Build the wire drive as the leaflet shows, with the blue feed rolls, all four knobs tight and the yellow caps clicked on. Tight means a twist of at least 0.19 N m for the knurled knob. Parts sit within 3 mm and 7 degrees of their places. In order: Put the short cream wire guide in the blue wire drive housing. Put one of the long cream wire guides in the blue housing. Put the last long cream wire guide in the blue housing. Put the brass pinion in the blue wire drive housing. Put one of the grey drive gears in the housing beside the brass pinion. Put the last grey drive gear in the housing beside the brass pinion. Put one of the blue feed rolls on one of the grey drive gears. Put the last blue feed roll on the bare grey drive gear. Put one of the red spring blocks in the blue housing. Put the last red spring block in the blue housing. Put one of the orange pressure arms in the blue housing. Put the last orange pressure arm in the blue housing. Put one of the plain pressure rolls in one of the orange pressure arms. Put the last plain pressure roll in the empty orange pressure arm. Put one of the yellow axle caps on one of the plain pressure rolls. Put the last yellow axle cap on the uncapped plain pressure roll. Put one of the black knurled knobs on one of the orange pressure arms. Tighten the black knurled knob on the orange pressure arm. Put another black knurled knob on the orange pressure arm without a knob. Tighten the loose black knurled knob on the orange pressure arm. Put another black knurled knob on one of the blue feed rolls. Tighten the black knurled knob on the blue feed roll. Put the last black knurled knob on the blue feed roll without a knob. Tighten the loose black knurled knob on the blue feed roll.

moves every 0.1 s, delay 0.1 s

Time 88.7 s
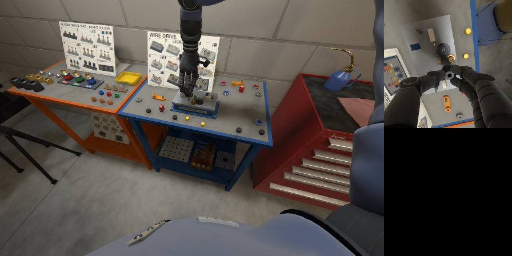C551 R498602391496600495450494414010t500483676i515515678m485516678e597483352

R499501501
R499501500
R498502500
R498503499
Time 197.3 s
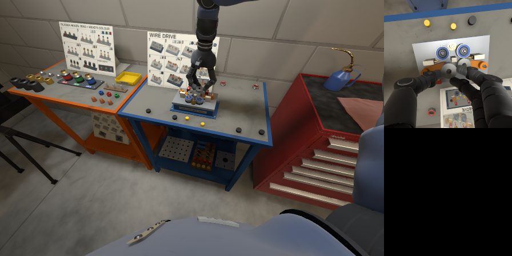C551 R512602399496600501411496545023t500475676i515528678m485515677e610490351

R502506499
hold
hold
hold
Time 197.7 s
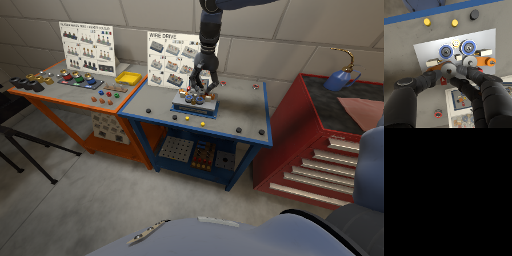C551 R515605399496600501413496550023t500475676i515528678m485515677e613492351

R499498499
hold
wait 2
R498498498
Ri500487496m500493498
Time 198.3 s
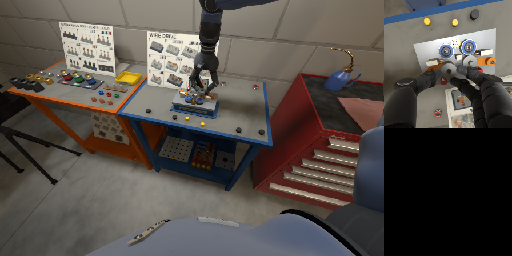C551 R515605399496600501413496549023t500475676i515528678m485515677e612492351

hold
hold
R497498499501500499500
R496497499501500498500
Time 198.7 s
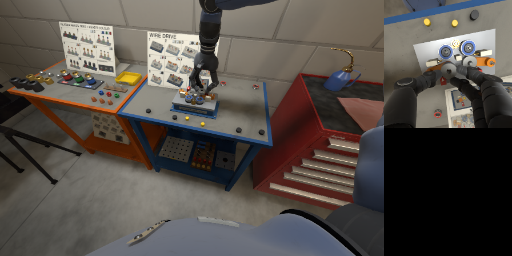C551 R515605399497600501413496549023t500475676i515528678m485515677e612492351

R497498498
R498499498
R499500498
R498500499
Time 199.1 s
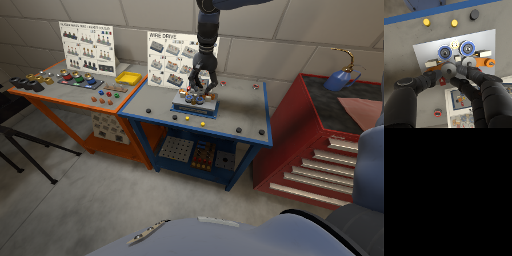C551 R514605399498600502413498549023t500475676i515528678m485515677e611491351

R498501499
R499501499
R499502499
R499502500
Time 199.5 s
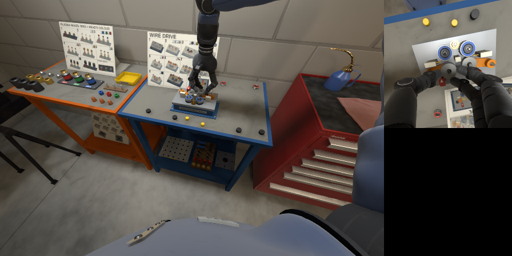C551 R514606399498600502413498549023t500475676i515528678m485515677e610492352

R499503500
R499504499
R498505499
R498505499
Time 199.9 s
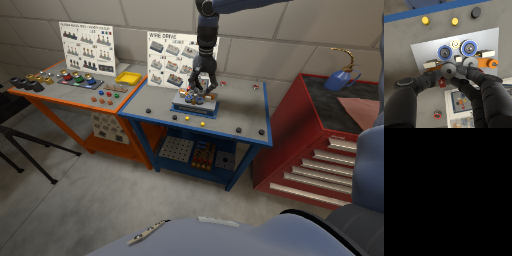C551 R514608399498600502413498549023t500475676i515527678m485515677e610493352

R498504498
R499502498
hold
hold
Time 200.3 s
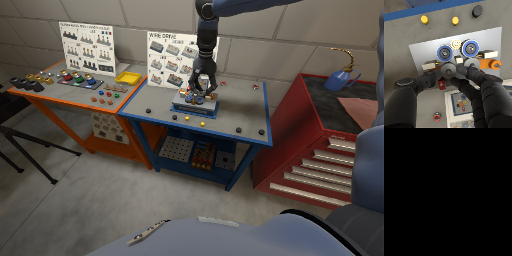C551 R514610399498600502413498549023t500475676i515527678m485515677e610494353

hold
R498499499t500507498i500494498m500497499
Rt500501500i500499500m500499500
Rt500499500i500502500m500502500
Rt500498500i500503500m500503500
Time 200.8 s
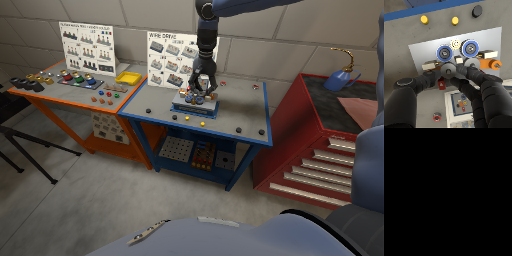C551 R514610399498600502413497549025t500473677i515527678m485515678e610494353

Rt500497499i500505500m500505500
R499499499t500496499i500507500m500509500
Ri500509501m500512500
Rt500499500i500509501
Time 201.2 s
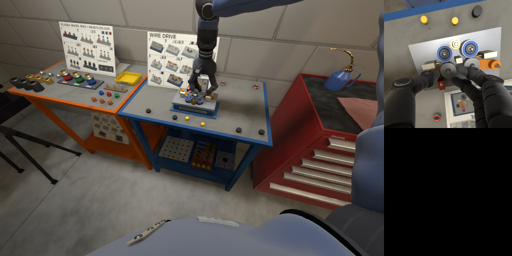C551 R514610399498600502413497549031t500470676i515528677m485520678e610494353

Ri500510502
Ri500511502
Ri500511503
Ri500512503
Ri500513503
R498498499i500514503
R498494500i500515503
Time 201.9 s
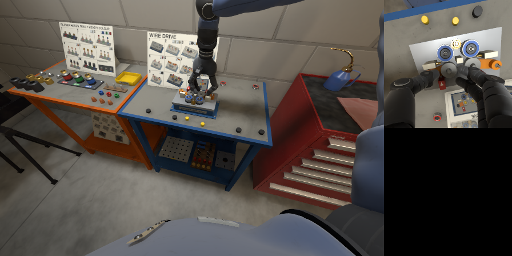C551 R514609399498600502413497549038t500469676i515530677m485529678e610494353

R497486496501499500500e500492496
R496477490501497500500i500515502e502486492
R496475477500493499500t500504501i500496500m500496501e504485490
R495481463499488499500t500504500i500486498e506488490
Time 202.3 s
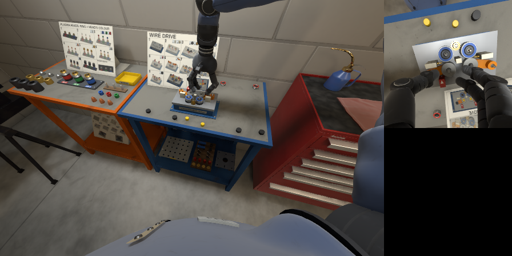C551 R514605397498600502412497547044t500469676i515543680m485529678e611490350

R487493455499484499500i500485498e500492496
R476507454499481499500t500503499i500497498m500498499e487498505
R468522460499481499500t500507498i500497498m500495498e476505514
R466533469498483499500t500500501i500499500m500499500e469513520
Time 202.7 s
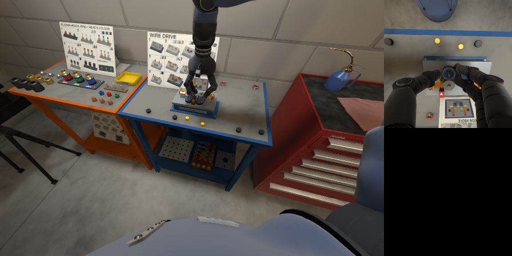C551 R508601381499600502404498527032t500473676i515530678m485525678e609486349

R470536479499487499500t500503500i500495500m500497500e471517520
R478533488499491500500t500506498i500492499m500495499e478520517
R486524495t500498500i500497500m500502500
R493514498500498501500i500499501
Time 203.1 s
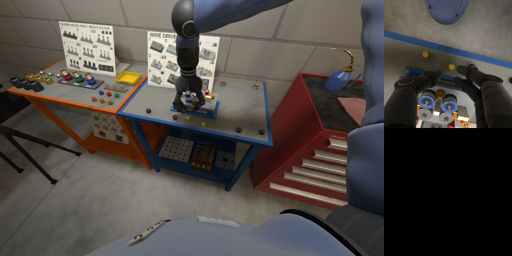C551 R497616371501600500400501507024t500477676i515526677m485522677e597491357

R498507499m500505501
R499502498500500500500
hold
hold
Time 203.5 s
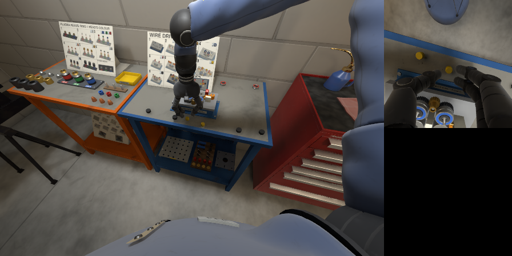C551 R495620371500600500400500506029t500474676i515526678m485525678e595494359

hold
R500504500
R500510500
R500515500
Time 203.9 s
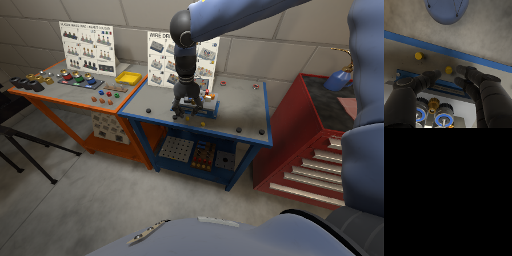C551 R495621371500600500400500506029t500473676i515526678m485525678e595495359

R499515500
R499512500
R499506500
R499502499
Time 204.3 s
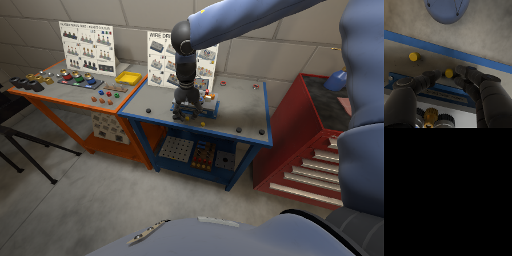C551 R495628371500600500400500506029t500473676i515526678m485525678e594499361

hold
Rt500504500i500495500m500495500
hold
Rt500504500i500495500
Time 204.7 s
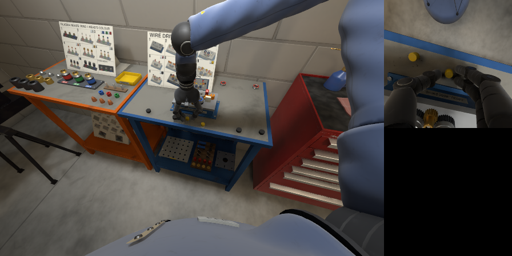C551 R495628371500600500400500506026t500475676i515524678m485523678e594500361

Rt500504500i500495500m500495500
Rt500504500i500495500m500495500
Rt500504500i500495500
Rt500504500i500495500m500495500
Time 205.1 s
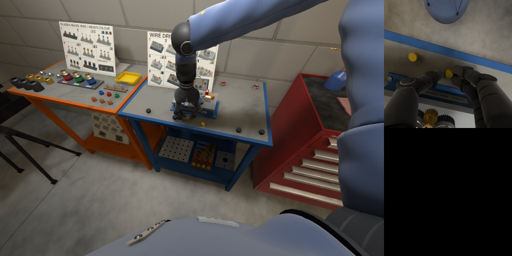C551 R495628371500600500400500506015t500480676i515518678m485518678e594500361

Rt500504500i500495500m500495500
Rt500504500i500495500
Rt500499500i500499500m500495500
Rt500502499i500498499m500498499
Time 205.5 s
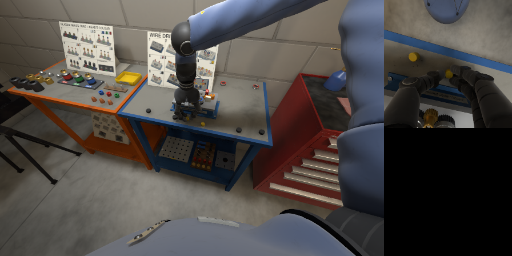C551 R495628371500600500400500506008t500483677i515514678m485514678e594500361

R499499499t500507497i500495498m500496498
R500496499t500512496i500492497m500494497e501498499
R500491499t500512496i500492497m500493497e502493497
R500484498i500492497m500492497
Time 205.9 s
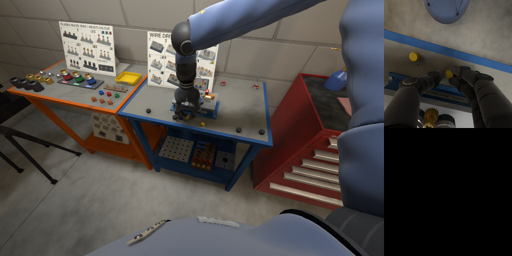C551 R495627371500600500400500506006t500484676i515513678m485513678e594499361

R499479498i500491497
R498474498
R498475498
R499482498
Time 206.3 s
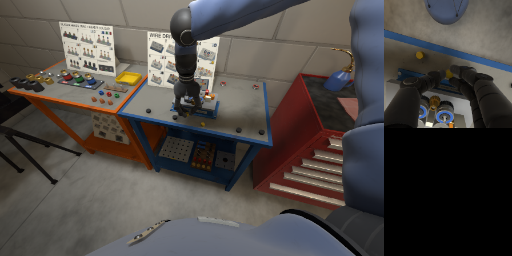C551 R495619371500600500400500506005t500484676i515512678m485513678e595494359

R499490499
hold
R499498499
hold
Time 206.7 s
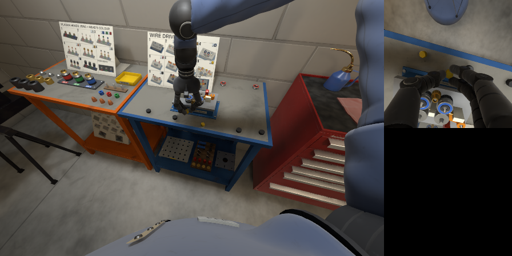C551 R495615371500600500400500506005t500484676i515512678m485512678e596492357

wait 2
R499496499
R499491500e502494496
R501482504500499500500
R505474508500496500500
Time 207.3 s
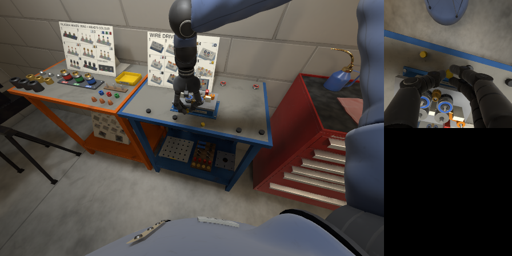C551 R495614371500600500400500506005t500484676i515512678m485512678e596490356

R513471518500492499500
R521475528500488499500
R527483537500484499500e516492490
R529491540500481499500e513494492
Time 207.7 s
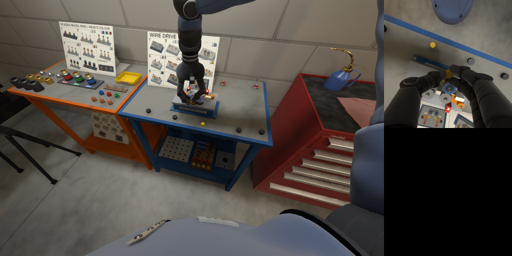C551 R501603379500600500400500495005t500484676i515512678m485512678e601485352

R526497536501483499500e508498496
R520500529501487499500e506501498
R512502519501491499500
R506504511501495499500
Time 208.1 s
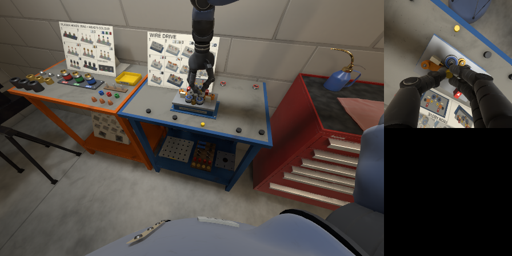C551 R512602394501600500404501471005t500484676i515512678m485512678e605483349

R501504504501498499500
R499505500
hold
R499500499501500500500
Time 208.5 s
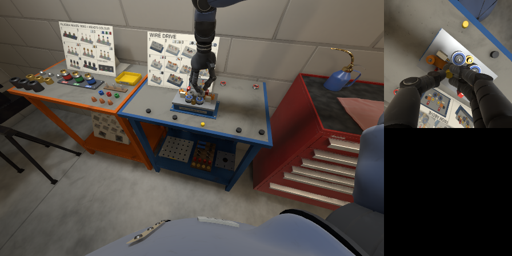C551 R514604397502600500406502467005t500484676i515512678m485512678e605484350

hold
hold
R499500499
hold
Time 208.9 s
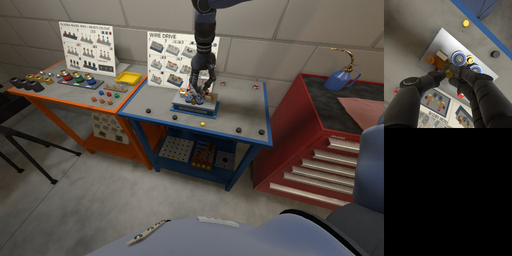C551 R514604397502600501406502467005t500484676i515512678m485512678e605484350

R499501499500500499500
R499501498
R498501498
R499501499
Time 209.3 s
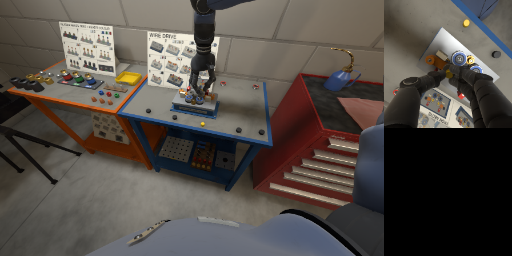C551 R514605397502600501406503467005t500484676i515512678m485512678e604484350

hold
R499500499
hold
hold
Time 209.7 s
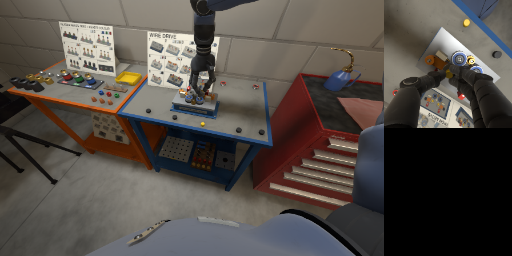C551 R513606397502600501406502467005t500484676i515512678m485512678e604485351

hold
R499501499
R500502499
R500503499
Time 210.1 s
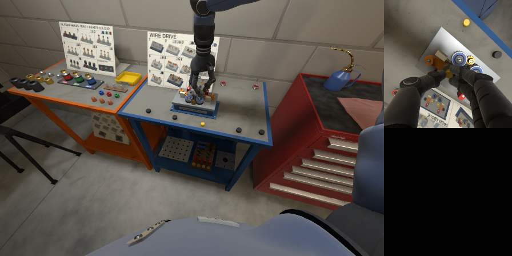C551 R513606397502600501406503467005t500484676i515512678m485512678e604485351

R499503499
R499503499
R499503498
R499504498
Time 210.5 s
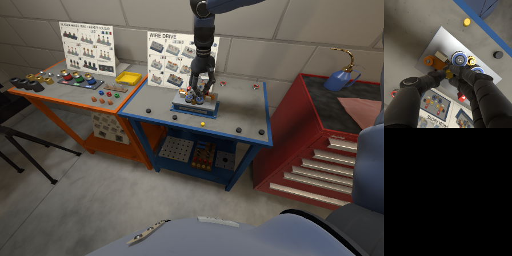C551 R513607397502600501406502467005t500484676i515512678m485512678e604486351

hold
R500503499
R500501499
R500499499
R499497499
R499495499
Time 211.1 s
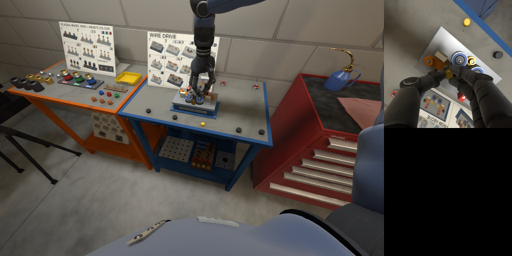C551 R514607397502600501406502467005t500484676i515512678m485512677e604486351

R499493499
R499492499
R499493499
Rt500511496
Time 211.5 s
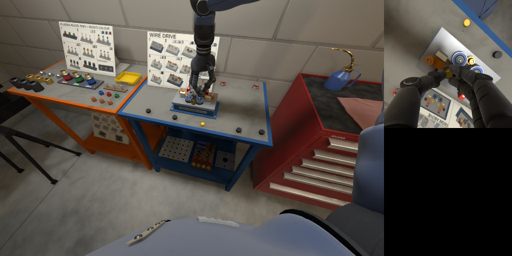C551 R514605397502600501406503467000t500489675i515508677m485510677e604485351

Rt500504498m500494498
hold
hold
Rt500501500i500498499m500496498
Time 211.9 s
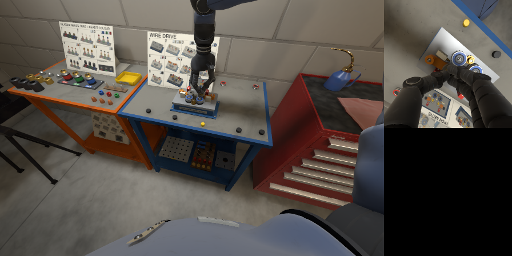C551 R514605397502600501406502467000t500493673i515507676m485509677e605485350

Rt500494502i500504501m500502500
Rt500488503i500511502m500509501
Rt500486503i500514502m500511501
Rt500490502m500510501
hold
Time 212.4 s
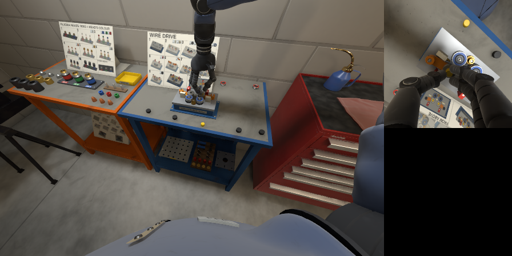C551 R514605397502600501406502467009t500483675i515515678m485516678e605485350

Ri500502500m500502500
hold
hold
hold
R499494494500493500500t500495500i500505500m500505500e500495497
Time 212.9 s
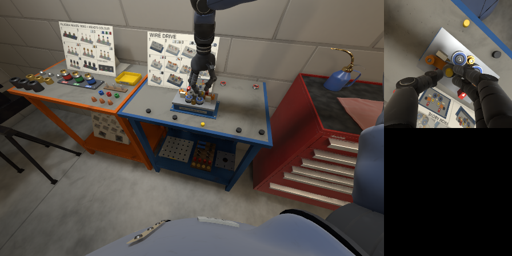C551 R514605397502600501406503467020t500478676i515521678m485521678e604485350

R499489488500484500500e502489493
R499480480500472500500e505484488
R499475475500462500500t500498500e508481484
R499479470500456500500e510482483
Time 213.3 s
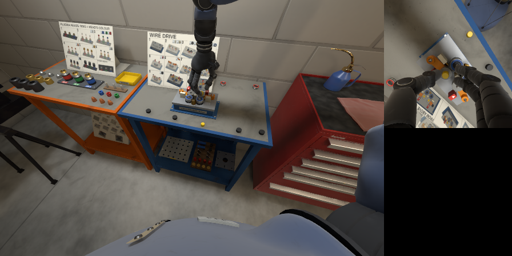C551 R514600392502600502420502440029t500474676i515525678m485525678e606480347

R499488467499453500500e510486486
R499498467498452500500e508491490
R498506469499452500500e506495493
R499519470499452500500e505502499
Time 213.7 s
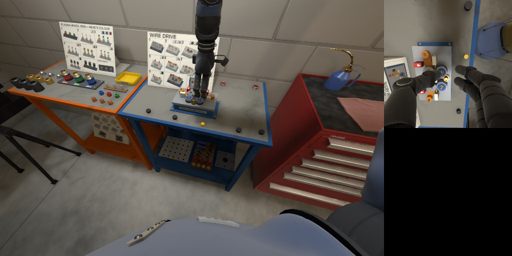C551 R513596379500600502476502403030t500473676i515525678m485526678e609473341

R500528470499452500500e504507504
R500535469498455500500e501511508
R499537470499460500500e498514511
R498534479499470500500e497516513
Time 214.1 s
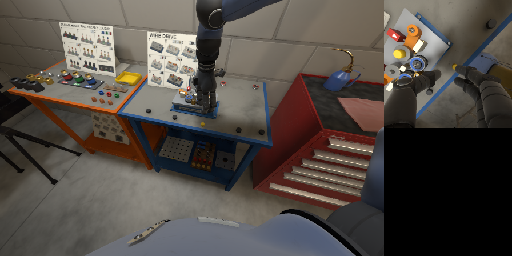C551 R514609366500600500543500409030t500473676i515525678m485526678e609474342

R498527488499482500500e497516512
R498520494499492500500e499514510
R499511497e501509506
R500504498
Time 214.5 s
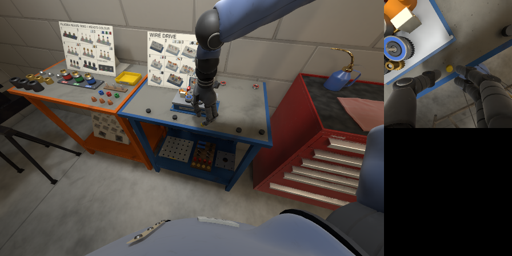C551 R513620362500600499563500422030t500473676i515526678m485526678e606480346

hold
R499499499
hold
R499500500
R499503500
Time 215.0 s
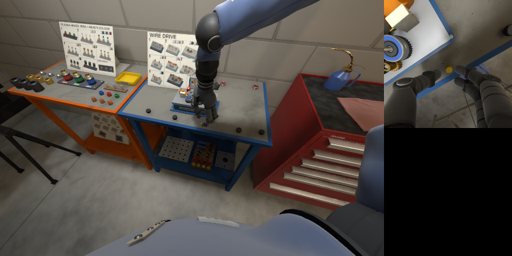C551 R513621362500600499563500422030t500473676i515526678m485526678e606481347

R499508500501499500500
R499512500
R499514500
R499511499
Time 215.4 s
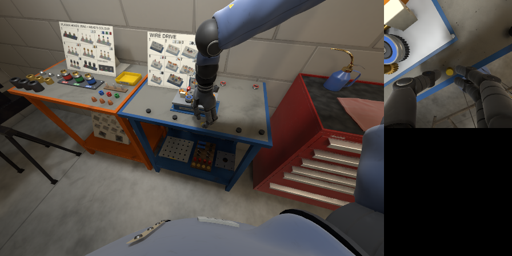C551 R513625362500600500563500423030t500473676i515526678m485526678e606483349

R500506499
R499501498
R499500498
hold
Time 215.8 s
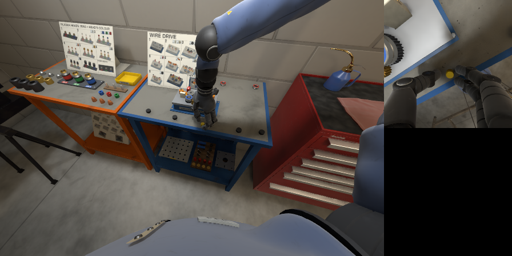C551 R513628362500600500563500423030t500473676i515526678m485526678e605485350

Rt500504500i500496500m500496500
Rt500505500i500495500m500495500
Ri500495500
Rt500505500i500495500m500495500
